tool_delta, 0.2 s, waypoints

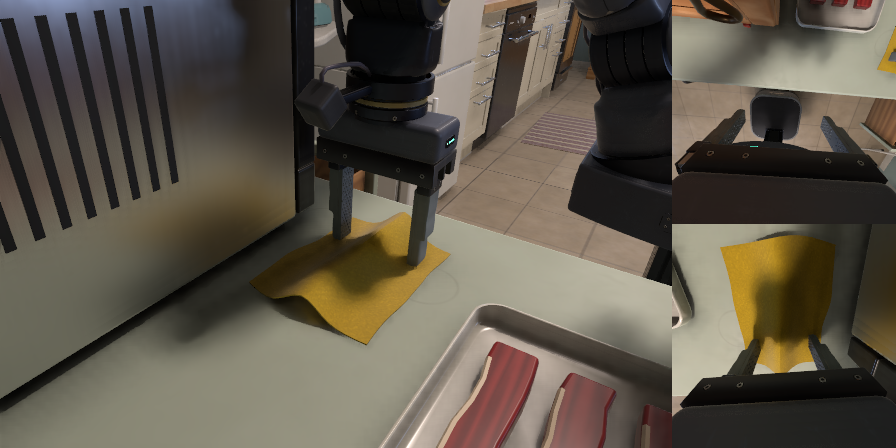R 44 237 393, 0 100 0, -84 0 55, 69. L 348 76 317, 0 100 0, -82 0 57, 110. Camera 1130, 1 49 87, 100 -2 0

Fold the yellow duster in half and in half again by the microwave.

R500500502500500500493 L500500500500500500500
